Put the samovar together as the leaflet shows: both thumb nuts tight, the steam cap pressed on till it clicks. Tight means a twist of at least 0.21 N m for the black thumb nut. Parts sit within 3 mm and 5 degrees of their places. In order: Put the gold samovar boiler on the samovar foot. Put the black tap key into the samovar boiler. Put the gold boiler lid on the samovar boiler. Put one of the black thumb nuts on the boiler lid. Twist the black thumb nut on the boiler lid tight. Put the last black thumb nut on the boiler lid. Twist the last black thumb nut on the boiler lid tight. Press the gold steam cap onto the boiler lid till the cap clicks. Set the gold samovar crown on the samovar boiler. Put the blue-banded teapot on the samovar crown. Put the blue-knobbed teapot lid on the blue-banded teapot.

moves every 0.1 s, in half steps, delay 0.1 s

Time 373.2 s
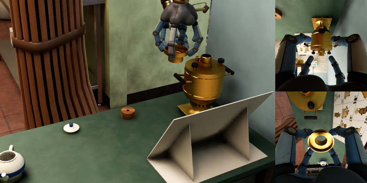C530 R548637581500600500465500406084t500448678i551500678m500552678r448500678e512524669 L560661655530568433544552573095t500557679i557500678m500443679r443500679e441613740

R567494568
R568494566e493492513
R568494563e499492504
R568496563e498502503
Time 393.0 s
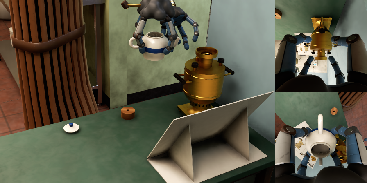C530 R527631576499600500571501570095t500442678i556500678m500558678r441500678e491568672 L560661655530568433544552573095t500557679i557500678m500443679r443500679e441613740

R574496551500482497500e498486516
R573494552500482497500e502484514
R572490551501482498500e505484511
R572492551501484498500e507484505
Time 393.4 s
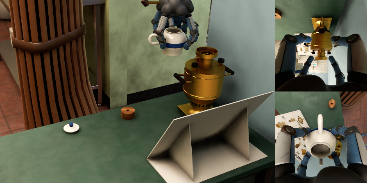C530 R544631587500600500561500579095t500442678i556500678m500557678r441500678e490565676 L560661655530568433544552573095t500557679i557500678m500443679r443500679e441613740

R573496550501484498500e508484503
R572496551501482498500e512484501
R570494553501482498500e513484499
R573492552500482497500e515482496
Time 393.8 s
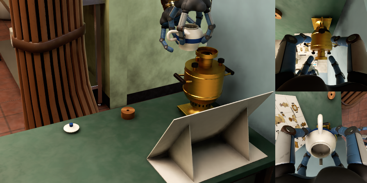C530 R561630599499600500550500587095t500442678i556500678m500557678r441500678e492562676 L560661655530568433544552573095t500557679i557500678m500443679r443500679e441613740

R574494551500482497500e519480491
R568502549501482498500e518486488
R557512541501484498500e517490487
R534522524
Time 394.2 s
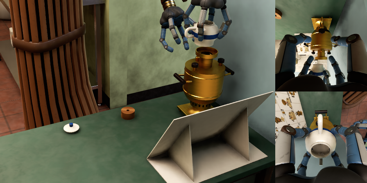C530 R577631610499600500538501593095t500442678i556500678m500557678r441500678e496558675 L560661655530568433544552573095t500557679i557500678m500443679r443500679e441613740

R512526511
R499518502
hold
hold
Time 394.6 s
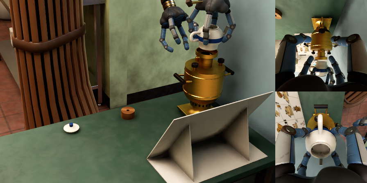C530 R581635612499600500536500593095t500442678i556500678m500557678r441500678e496559673 L560661655530568433544552573095t500557679i557500678m500443679r443500679e441613740

hold
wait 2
R495498497
hold
hold
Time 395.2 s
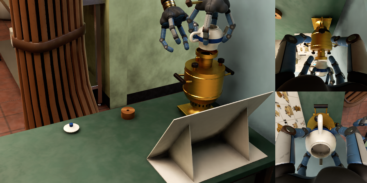C530 R581635612500600500536500593095t500442678i556500678m500557678r441500678e496559673 L560661655530568433544553573095t500557679i557500678m500443679r443500679e441613740

hold
R497504498
R497512498
R496516499m498472492
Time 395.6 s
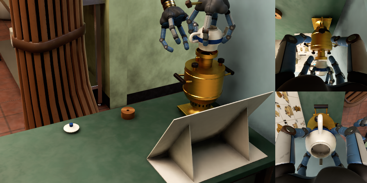C530 R581637612500600500536500593095t500442678i556500678m500557678r441500678e496560673 L560661655530568433544553573095t500557679i557500678m500443679r443500679e441613740

R496514499
R496512499
R496512499
hold
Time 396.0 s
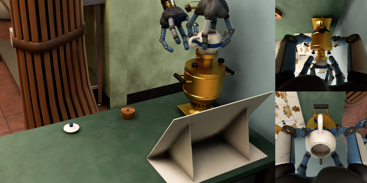C530 R580641612500600500536500593095t500442678i556500678m500557678r441500678e496562672 L560661655530568433544552573095t500557679i557500678m500443679r443500679e441613740

hold
R497496500
hold
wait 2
R497500498
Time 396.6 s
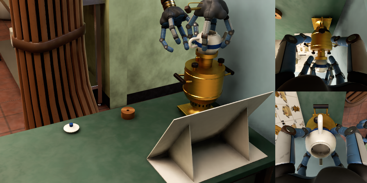C530 R580641612500600500536500593095t500442678i556500678m500557678r441500678e495562672 L560661655530568433544553573095t500557679i557500678m500443679r443500679e441613740

R497504498
R496504499
R496502499
R496502499
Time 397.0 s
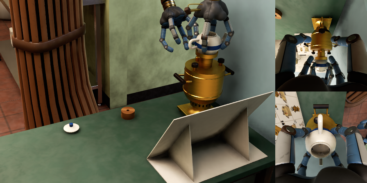C530 R580643612500600500536500593095t500442678i556500678m500557678r441500678e495563671 L560661655530568433544552573095t500557679i557500678m500443679r443500679e441613740

R496504499
hold
hold
R496504499t500510498i486500497m499486497r515500497
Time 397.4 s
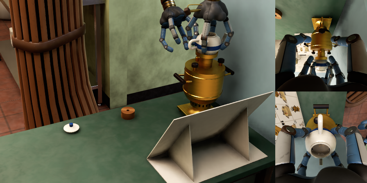C530 R580643612500600500536500593095t500442678i556500678m500557678r441500678e495563671 L560661655530568433544553573095t500557679i557500678m500443679r443500679e441613740

Rt500501500i500500501m500499500r501500500
Rt500499500i501500500m500501500r499500500
Rt500498500i501500500m500501500r499500500
Rt500498500i502500500m500501500r499500500
Rt500498500i503500500m500502500r498500500
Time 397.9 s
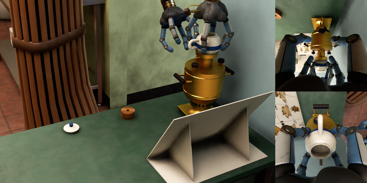C530 R580644612500600500536500593100t500440679i558500679m500560679r438500679e495564671 L560661655530568433544553573095t500557679i557500678m500443679r443500679e441613740

Rt500492500i510500500m500509500r492500500
Rt500491500i511500500m500509500r491500500
Ri508500500r494500500
hold
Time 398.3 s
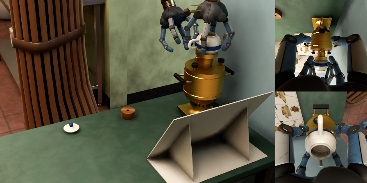C530 R580644612500600500536500593116t500432679i567500679m500568679r431500679e495564671 L560661655530568433544552573095t500557679i557500678m500443679r443500679e441613740

hold
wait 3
R497484500e505488503
R497468500e507482507
R498452499e507480507
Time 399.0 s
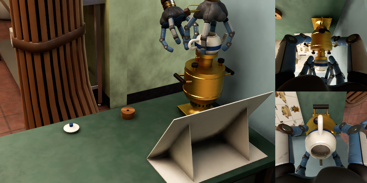C530 R580643612500600500536500593119t500430679i569500679m500569679r430500679e495563672 L560661655530568433544552573095t500557679i557500678m500443679r443500679e441613740

R497442498e510478507
R498434499e510472510
R496436499e511472508
R496448499e508478506
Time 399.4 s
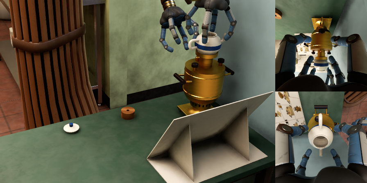C530 R580631612500600500536500593119t500430679i569500679m500569679r430500679e496558674 L560661655530568433544553573095t500557679i557500678m500443679r443500679e441613740

R496464499e506484502
R497482500
hold
R497498498
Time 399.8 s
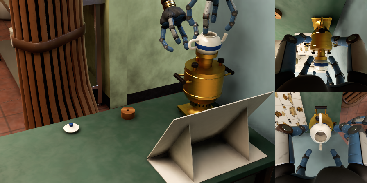C530 R580623612500600500536500593119t500430679i569500679m500569679r430500679e497554676 L560661655530568433544553573095t500557679i557500678m500443679r443500679e441613740

hold
R494498498t500503500i497500500m500497500r503500500
R479498488t500508500i492500500m500492500r508500500
R459500475500504500500t500512500i488500500m500488500r512500500
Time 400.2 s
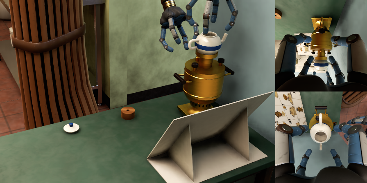C530 R580623612500600500536500593118t500431679i569500679m500569679r431500679e497554676 L560661655530568433544553573095t500557679i557500678m500443679r443500679e441613740

R434502458500506500500t500512500i488500500m500488500r512500500e485518507
R418502443500508500500t500512500i488500500m500488500r512500500e484520506
R413502440500508500500t500512500i488500500m500488500r512500500e484522501
R413502443500508500500t500512500i488500500m500488500r512500500e487522498
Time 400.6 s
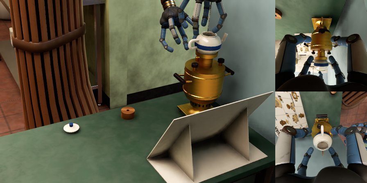C530 R567623603500600500540500592089t500446679i555500679m500555679r444500679e494558677 L560661655530568433544553573095t500557679i557500678m500443679r443500679e441613740

R413502443499508502500t500512500i488500500m500488500r512500500e489522495
R413502443500508503500t500511500i488500500m500488500r512500500e493522490
R415504444500508503500t500505500i494500500m500495500r506500500e494522488
R414508445499508502500t500503500i495500500m500495500r505500500e495524487
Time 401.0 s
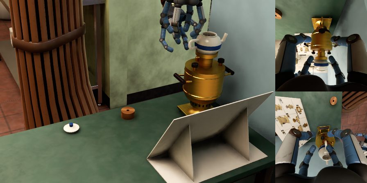C530 R549624591501600500545499589059t500462679i540500679m500540679r459500679e490563677 L560661655530568433544553573095t500557679i557500678m500443679r443500679e441613740

R417518448499510502500t500502499i496500499m500497499r503500499e493526485
R422528451499510502500t500508497i488500495m500488496r511500496e491530481
R425540456500510500500t500501500i497500499m500498499r502500499e490530480
R428550460502510501500t500505498i492500497m500492497r508500497e488530482
